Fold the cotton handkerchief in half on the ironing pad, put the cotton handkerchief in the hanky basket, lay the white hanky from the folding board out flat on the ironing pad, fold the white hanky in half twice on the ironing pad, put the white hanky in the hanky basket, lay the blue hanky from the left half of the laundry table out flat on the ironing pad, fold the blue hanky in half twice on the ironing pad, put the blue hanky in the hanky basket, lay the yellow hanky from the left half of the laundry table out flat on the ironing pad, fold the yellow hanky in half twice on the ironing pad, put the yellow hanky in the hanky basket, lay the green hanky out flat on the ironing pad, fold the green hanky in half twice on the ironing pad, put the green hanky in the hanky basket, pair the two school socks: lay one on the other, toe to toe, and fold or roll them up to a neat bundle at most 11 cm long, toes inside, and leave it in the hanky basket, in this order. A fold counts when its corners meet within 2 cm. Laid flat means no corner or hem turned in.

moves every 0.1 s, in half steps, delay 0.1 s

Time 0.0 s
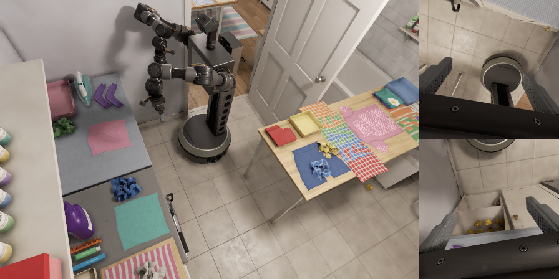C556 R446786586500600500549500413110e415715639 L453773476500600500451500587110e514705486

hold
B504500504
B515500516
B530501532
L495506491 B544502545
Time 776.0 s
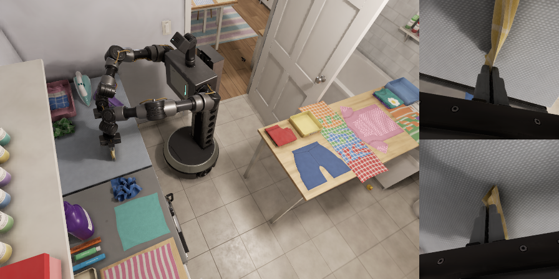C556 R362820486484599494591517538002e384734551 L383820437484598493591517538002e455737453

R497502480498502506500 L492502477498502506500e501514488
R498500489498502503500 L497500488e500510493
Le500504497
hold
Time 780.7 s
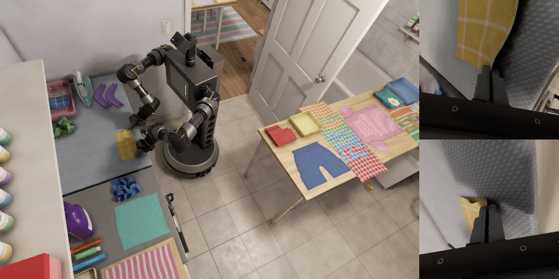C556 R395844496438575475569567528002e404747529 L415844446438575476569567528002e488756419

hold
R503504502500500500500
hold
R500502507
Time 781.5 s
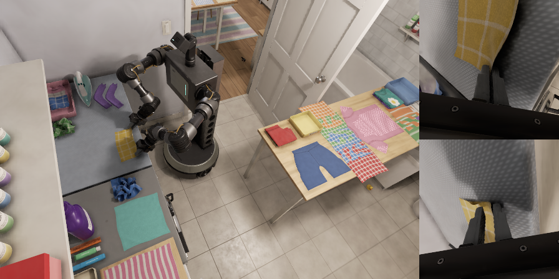C556 R395844498438574475569567527014e403746529 L415844446438575476569567528002e488756419

R488492539e506470505
R485486534501498498500e498462513
R474480521502496497500
R459476511503492492506
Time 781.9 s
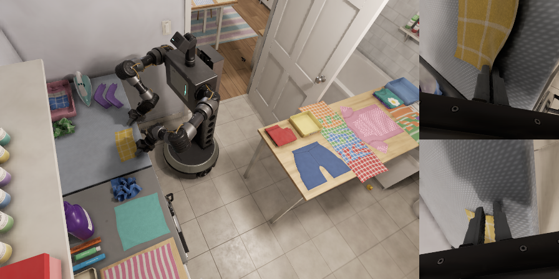C556 R392842506438574475569567528014e402741531 L415844446438575476569567528002e488756419

R444470511506488489500
R434462511506484489509
R437460507506482489500e406476615
R443460499506478489507e413492615
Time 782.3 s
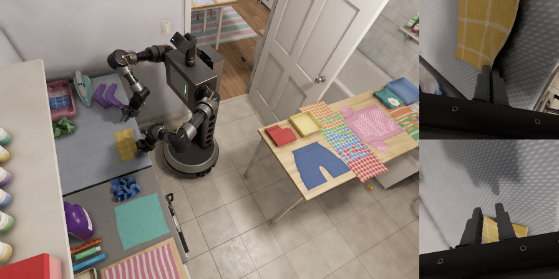C556 R381836508445579473570561536023e388734547 L415844446438575476569567528002e488756419

R450464490507472490500
R458466483508466493506
R465466476508462496500
R468468476507462498506
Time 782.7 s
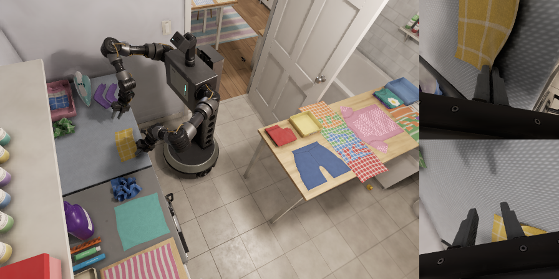C556 R371829507456584468566555552036e374732568 L415844446438575476569567528002e488756419

R471468476505462496500
R471470476505462496506
R471472476507462498500
R474476475507462500504
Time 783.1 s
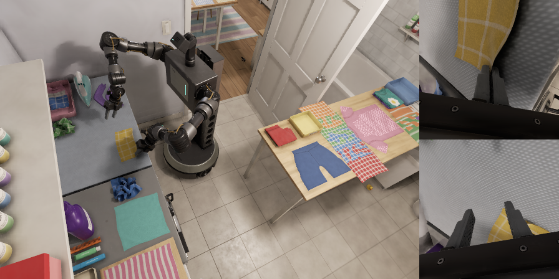C556 R364822501469587461548550572048e369730580 L415844446438575476569567528002e488756419

R479480474506464502500e501492508
R484486475505464504500
R486490475506464505500
R488494476505464506504
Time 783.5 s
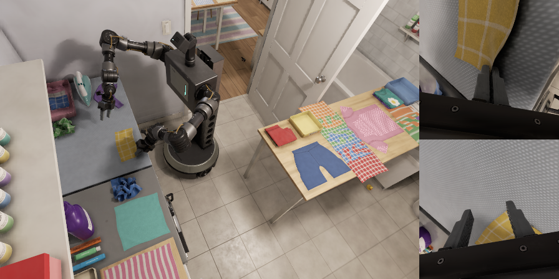C556 R359818496478588458527547584052e370730580 L415844446438575476569567528002e488756419

R489496474505464506500
R488496476505464506500
R489494474504464508500
R489496474504464508500
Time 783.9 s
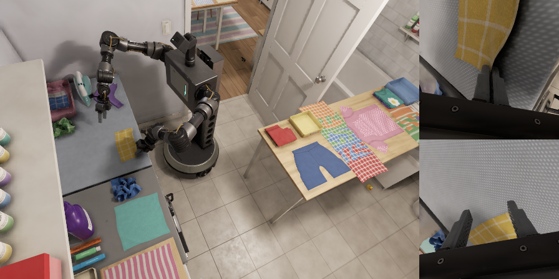C556 R357817491485589457505544590056e370730578 L415844446438575476569567528002e488756419

R489496474504464508500
R490496477505466506500
R490496477505470506500e504512478
R490496483504474505508
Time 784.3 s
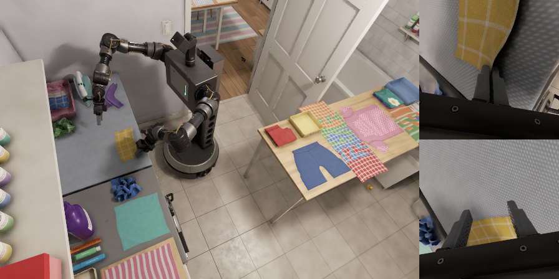C556 R354816486492590457477540589056e372732573 L415844446438575476569567528002e488756419

R494498488502482504500
R498498493502490504500
hold
hold
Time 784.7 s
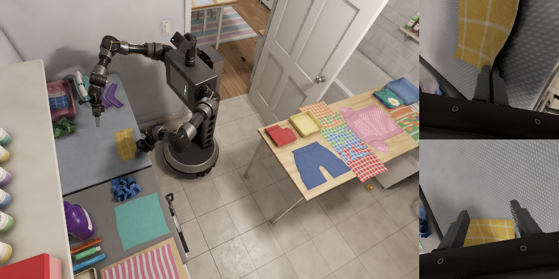C556 R353816483494591458466537586064e373732570 L415844446438575476569567528002e488756419

hold
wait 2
L500500500
L497500498 B498500500
L492500494 B495500500
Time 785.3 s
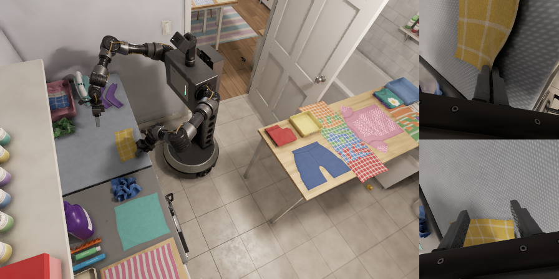C556 R353816483494591458466537586064e373732570 L415844446438575476569567528002e488756419

L489498492 B492500500
L486498489499500502500 B490500500
L482498487 B489500500
L479500484 B487500500
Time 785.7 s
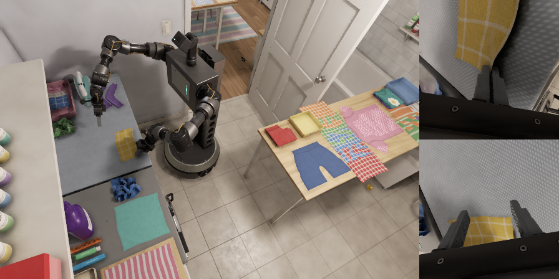C556 R356816485494591458466537586064e375732572 L415844446438574476569567527002e491756420

L476500482 B486500500
L474498481 B485500500
L476496482 B485500500
L476498482e489498504 B485500500
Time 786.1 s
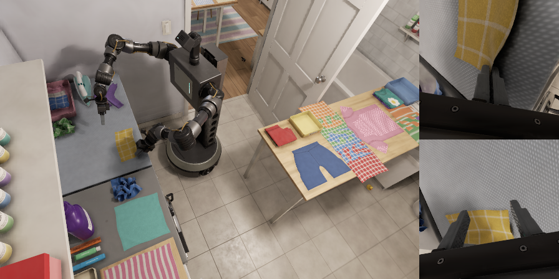C556 R360816488494591458466537586064e380732576 L415845446438574475569567527002e495757424

L478500483 B485500500
L478500483 B486500500
L481498486 B488500500
L484500488 B490500500
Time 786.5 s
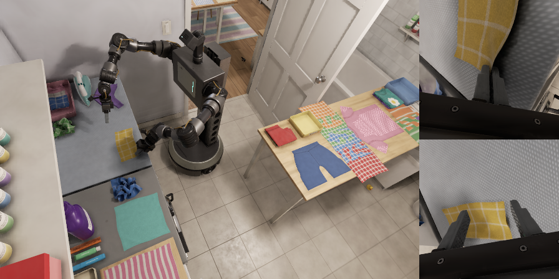C556 R366816492494591458466537586064e385732580 L415845446438574475569567527002e499757428

L487500490 B493500500
L490500493 B495500500
hold
hold
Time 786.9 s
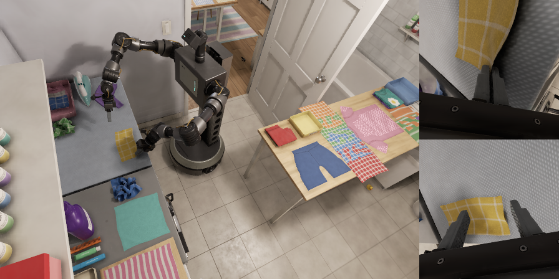C556 R368816494494591458466537586064e388732582 L415844446438574475569567527002e501758431

hold
L500500500
R501500498 L499496502493504502500
R504498495 L498490503486510505500
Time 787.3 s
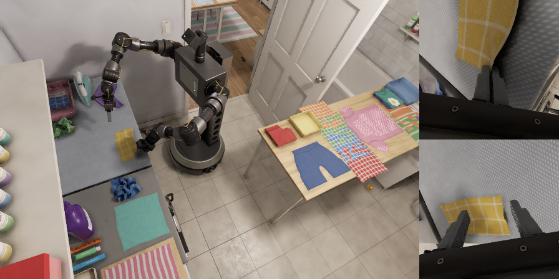C556 R368816494494591458466537586064e388732582 L415844446437574475569567527002e501758431

R506498492 L499484504478516506500
R507498488503500500500 L498482506473518510500
R507498488 L498480506470520510500e513510492
R507498488 L498480506470520510500e517522488
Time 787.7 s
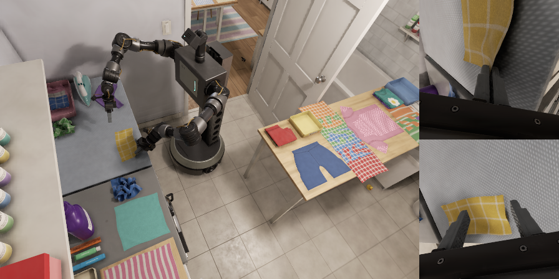C556 R369815493494591459466537587064e389732580 L414842447432568472568573511002e502757431

R508498489 L497480508468520509500e517520490
R508496489503498500500 L496480512470520507500e514520491
R506496489 L494478515468518506500e512524494
R506498489 L494480515468518506500e505516496
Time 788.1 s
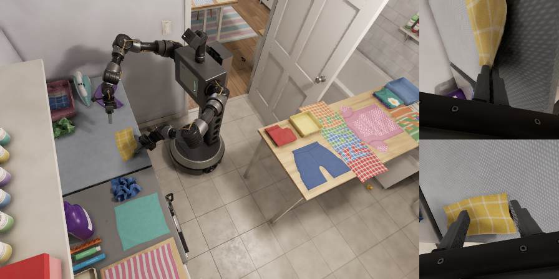C556 R371815490494592460466535587064e391732576 L414837449423556468562576482002e506762428

R507498488 L491480518466516505500e498518499
R507498488502500501500 L490476520466516505500e498516499
R507500488503500500500 L490478523466516502500e500522500
R508500489e507502490 L493478520466516502500e499520502
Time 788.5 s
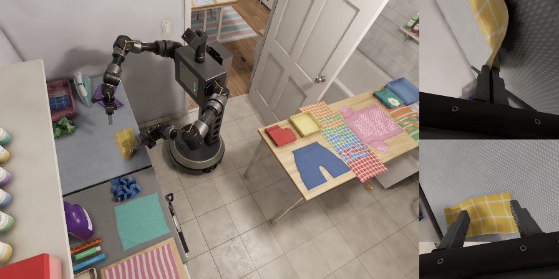C556 R372814488494592461465535587064e392732574 L412833452418547466557572460002e505765428

R507498488e504504495 L492478521465516503500e492514504
R506496489502500501500e510500487 L490480523465516503500e483512510
R506496489e513496482 L489482524464514501500e474508515
R507498488503500500500 L490484523464512498500e464502518
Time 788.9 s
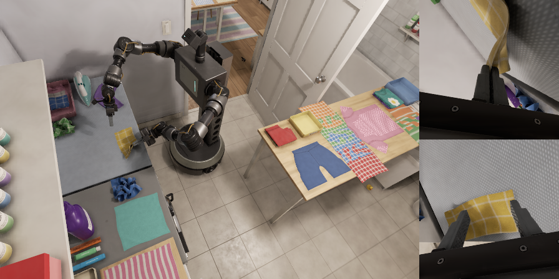C556 R373814485495592462465534588064e393733571 L411829457414537465551560438002e504768429

R507498488 L489486524464512495500e459496521
R506498489 L488488526464512495500e454498528
R507498490 L488490526465510493500e450494530
R508498489503500500500 L488490526465510493500e443488535
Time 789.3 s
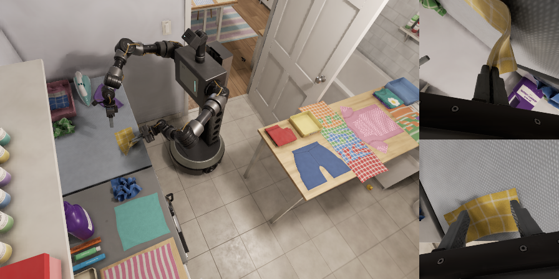C556 R375814483495593463466533588064e396732568 L409826462412530464546541421002e496768433

R506498489 L488488526464510495500e436492545
R507498488 L488490526464510495500e439504547
R506498489502498501500 L489490524466508495500e453524539
R506498492502498501506 L489490522471508496500e467532527
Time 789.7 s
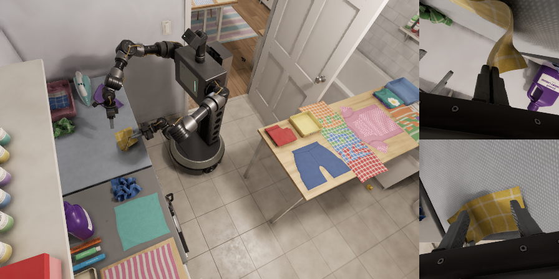C556 R376813480495593465465532588064e398733564 L406824468410524464540515410002e483769443

R505500494 L492494514477506498500e479530522
R504500495 L494496508484504498500e485518514
L496498505e490510507
R500498500 L498498503497500500500
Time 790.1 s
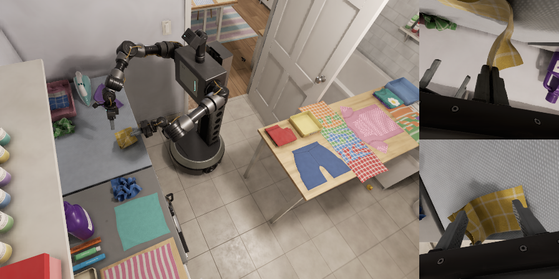C556 R377814479495594465465531588070e399733563 L405823471409521464537501407002e481772446

hold
hold
hold
hold
